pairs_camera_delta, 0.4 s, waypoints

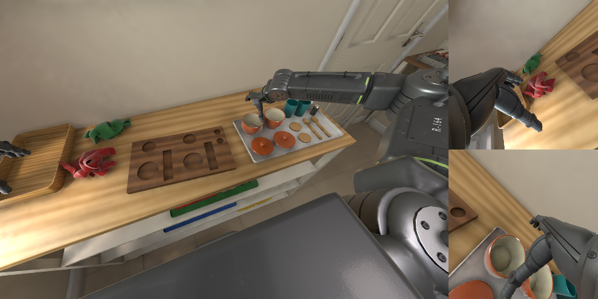R 129 -164 648, 0 57 82, -35 -77 54, 81, tips 13 -31 89, 18 110 90, 3 111 91, -11 111 87, -26 105 69. L -477 45 341, 0 57 82, 34 77 -54, 81, tips 13 10 103, 18 -89 104, 3 -90 105, -11 -90 102, -24 -88 86. Base. Head -20 55. Camera 1416, 0 -57 -82

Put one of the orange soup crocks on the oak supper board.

R: position x=+1 y=+12 z=+17 thumb thumb_x=+0 thumb_y=+3 thumb_z=+3 index index_x=+0 index_y=-2 index_z=+2 middle middle_x=+0 middle_y=-1 middle_z=+1 ring ring_x=+0 ring_y=-2 ring_z=+3 little little_x=+1 little_y=-2 little_z=+2 | L: position x=+0 y=+0 z=+0 rotation rx=+0.1 ry=+0.0 rz=+0.0 | head pan=+0.2 tilt=+0.0
